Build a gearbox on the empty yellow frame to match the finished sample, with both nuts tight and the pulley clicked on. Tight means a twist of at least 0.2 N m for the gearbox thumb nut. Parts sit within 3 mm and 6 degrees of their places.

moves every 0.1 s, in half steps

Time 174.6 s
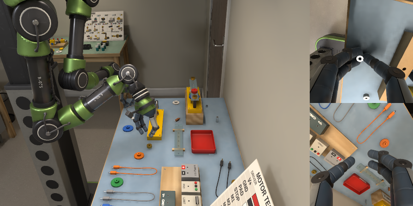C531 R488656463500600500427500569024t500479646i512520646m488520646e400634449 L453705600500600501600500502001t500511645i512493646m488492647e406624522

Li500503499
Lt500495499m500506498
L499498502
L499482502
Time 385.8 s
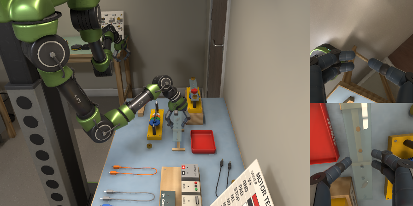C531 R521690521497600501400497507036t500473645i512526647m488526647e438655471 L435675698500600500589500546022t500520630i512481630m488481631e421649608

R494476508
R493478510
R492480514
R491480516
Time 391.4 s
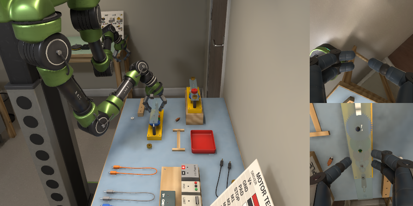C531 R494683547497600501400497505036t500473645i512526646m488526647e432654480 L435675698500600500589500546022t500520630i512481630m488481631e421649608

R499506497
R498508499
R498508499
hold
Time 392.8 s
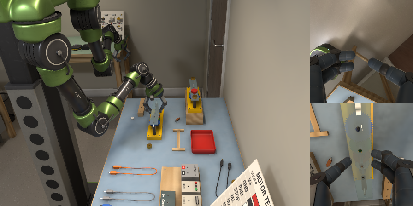C531 R494685547497600501400497505036t500473645i512526646m488526647e431655479 L435675698500600500589500546022t500520630i512481630m488481631e421649608

R496502498
R499502497
hold
hold
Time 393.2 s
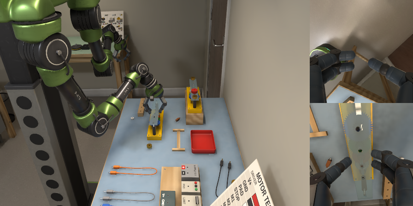C531 R494685547497600501400497506036t500473645i512526646m488526647e431655479 L435675698500600500589500546022t500520630i512481630m488481631e421649608

hold
hold
R498500499
hold
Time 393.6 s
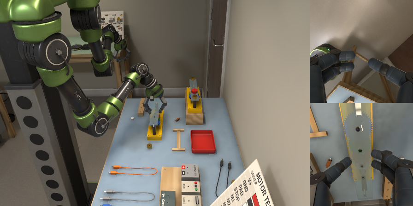C531 R494685547497600501400497506036t500473645i512526646m488526647e431655479 L435675698500600500589500546022t500520630i512481630m488481631e421649608

R498502499
R498502499
R499504497
hold
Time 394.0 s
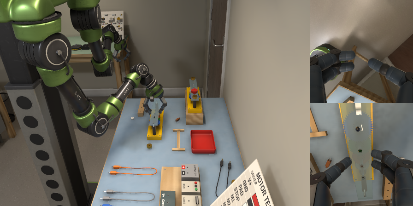C531 R494686547497600501400497506036t500473645i512526646m488526647e431655479 L435675698500600500589500546022t500520630i512481630m488481631e421649608

R499502497
R498500499
hold
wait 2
R499500497
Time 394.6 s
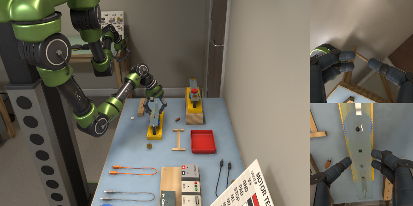C531 R494687547497600501400497506036t500473645i512526646m488526647e431655479 L435675698500600500589500546022t500520630i512481630m488481631e421649608

hold
R499502497
R498502499
R498504499
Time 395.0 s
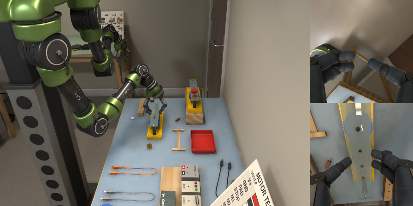C531 R494687547497600501400497506036t500473645i512526646m488526647e431655479 L435675698500600500589500546022t500520630i512481630m488481631e421649608

hold
R498504499
hold
R499502497
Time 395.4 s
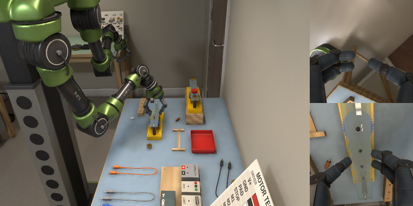C531 R494688547497600501400497506036t500473645i512526646m488526647e431655479 L435675698500600500589500546022t500520630i512481630m488481631e421649608

hold
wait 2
R496500498
hold
R496502498
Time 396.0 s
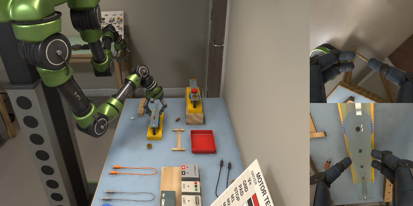C531 R494688547497600501400497506036t500473645i512526646m488526647e431655479 L435675698500600500589500546022t500520630i512481630m488481631e421649608

R499504497
R499504497
R499504497
hold
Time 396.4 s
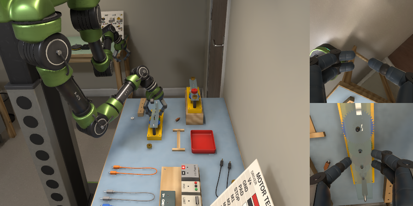C531 R494689547497600501400497506036t500473645i512526646m488526647e431655478 L435675698500600500589500546022t500520630i512481630m488481631e421649608

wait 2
Rt500505499i500496499m500495499
Rt500502500i500498500m500498500
Rt500499500i500501500m500501500
Rt500498500i500502500m500502500
Rt500497500i500503500m500504500
Rt500496500i500504500m500504500
Rt500495500i500505500m500505500
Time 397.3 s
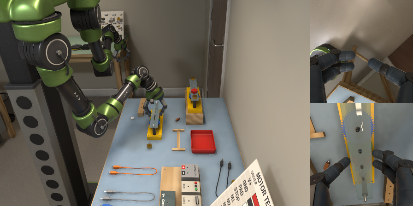C531 R494689547497600501400497506043t500469646i512529646m488529647e431655478 L435675698500600500589500546022t500520630i512481630m488481631e421649608

hold
Rt500498500
hold
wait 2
R498482495
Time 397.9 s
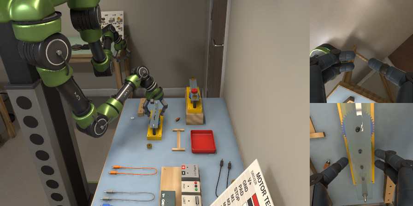C531 R494689547497600501400497506049t500466646i512533646m488533647e431655478 L435675698500600500589500546022t500520630i512481630m488481631e421649608

R497466488501500498500
R495456467499502497500
R493456442499504497500
R492468420
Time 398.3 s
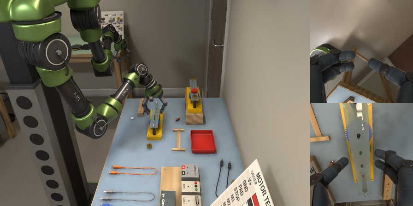C531 R493683542498600501400498507049t500466646i512533646m488533647e430656476 L435675698500600500589500546022t500520630i512481630m488481631e421649608

R492480409500504500500
R493492403
R490496404500502500500
R489498403498502499500
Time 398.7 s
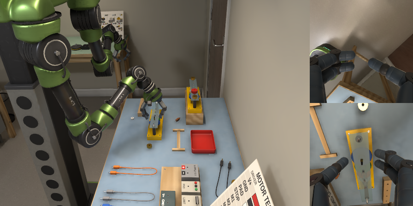C531 R492681526498600502400498509049t500466646i512533646m488533647e424659466 L435675698500600500589500546022t500520630i512481630m488481631e421649608

R487502402498504499500
R482516407
R478532416499502497500
R475550428
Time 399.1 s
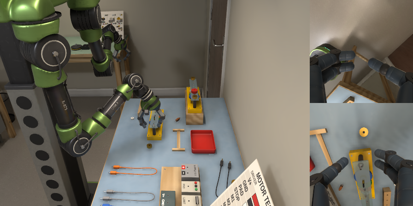C531 R490683510499600501401498510049t500466646i512533646m488533647e416660455 L435675698500600500589500546022t500520630i512481630m488481631e421649608

R479562440
R485566460
R492562479
R497552492
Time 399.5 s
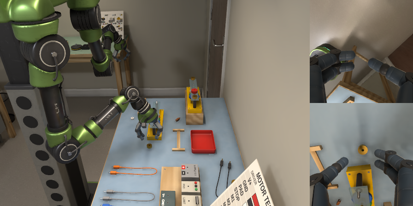C531 R487694503499600501401499511049t500466646i512533646m488533647e408660448 L435675698500600500589500546022t500520630i512481630m488481631e421649608

R497540497
R498522499
hold
hold
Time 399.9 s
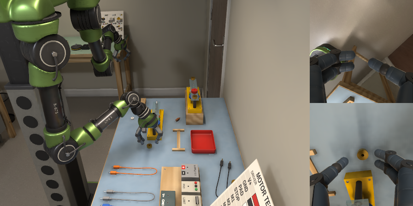C531 R487699502499600501401499511049t500466646i512533646m488533647e407659447 L435675698500600500589500546022t500520630i512481630m488481631e421649608

hold
R499508497t500505500i500495500m500495500
R498516499
R496522498t500505500m500495500
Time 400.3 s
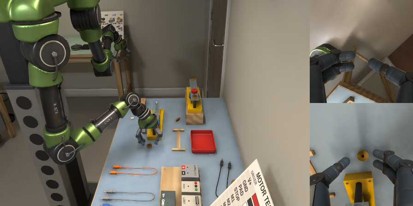C531 R487701502499600501401499510042t500470646i512529646m488529647e406659447 L435675698500600500589500546022t500520630i512481630m488481631e421649608

R496522498t500505500i500495500m500494500
R496520498t500501500i500499500m500499500
R498518499t500504499i500497500m500497499
R498514499t500502500m500498500
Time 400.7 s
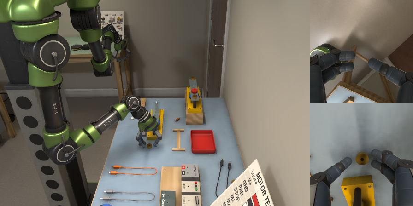C531 R486704503499600501401499511035t500474645i512526646m488525646e406659446 L435675698500600500589500546022t500520630i512481630m488481631e421649608

R499510497t500503499m500497499
Rt500506499i500496499m500495499
Rt500501500i500499500m500499500
Rt500499501m500501501
Rm500502501
hold
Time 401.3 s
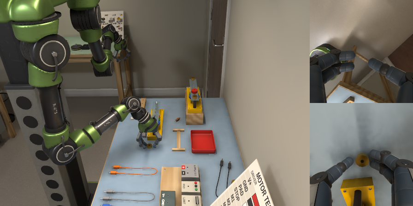C531 R486705502499600501401499511030t500476645i512524646m488523647e406659446 L435675698500600500589500546022t500520630i512481630m488481631e421649608

hold
Rt500505500i500496500m500495500
hold
Rt500506500i500496500m500495500
Rt500505500i500496500m500495500
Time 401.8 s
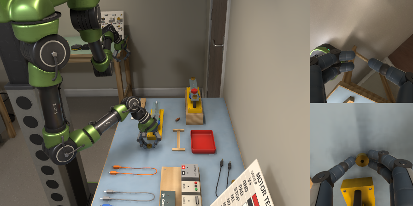C531 R486705502499600501401499511022t500481646i512520646m488519647e406659446 L435675698500600500589500546022t500520630i512481630m488481631e421649608

Rt500505500i500496500m500495500
Rt500500499i500496501m500499500
R498500499t500499499i500496500
Rt500504499i500499500m500497499
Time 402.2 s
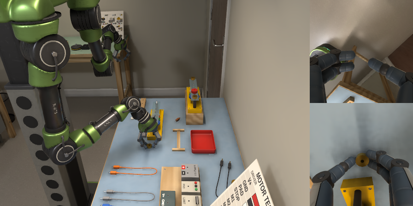C531 R486705502499600501401499511020t500480645i512517647m488518647e406659446 L435675698500600500589500546022t500520630i512481630m488481631e421649608

Rt500508498i500498499m500494498
Ri500499499
Ri500497498
hold
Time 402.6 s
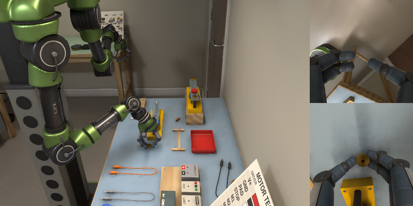C531 R486705502499600501401499511018t500483645i512517646m488518647e406659446 L435675698500600500589500546022t500520630i512481630m488481631e421649608

hold
Rm500494498
R499496497
R499494497
